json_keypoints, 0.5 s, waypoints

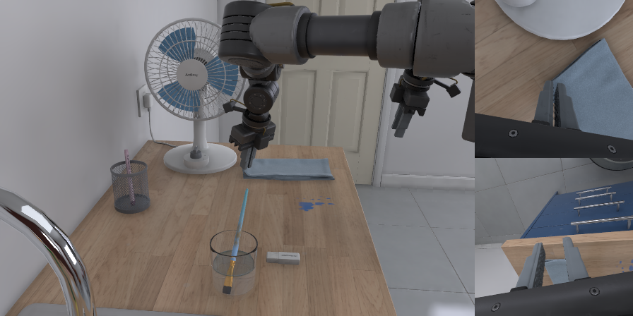R 385 -57 144, 26 -7 -96, -69 69 -24, 26. L 638 223 42, 30 -4 -95, 0 -100 5, 4. Camera -188 933 507, 71 -59 -38, -63 -77 0
{"right": {"points": [353.0, -48.5, 259.8, 400.4, -73.1, 150.0, 369.1, -41.8, 138.9]}, "left": {"points": [602.2, 228.1, 156.1, 638.4, 210.7, 42.4, 638.4, 235.0, 41.3]}}

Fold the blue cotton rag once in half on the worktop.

{"right": {"points": [352.7, -49.4, 259.4, 400.3, -73.7, 149.6, 368.9, -42.4, 138.5]}, "left": {"points": [598.1, 232.5, 132.5, 634.6, 213.4, 19.0, 634.6, 240.6, 17.7]}}
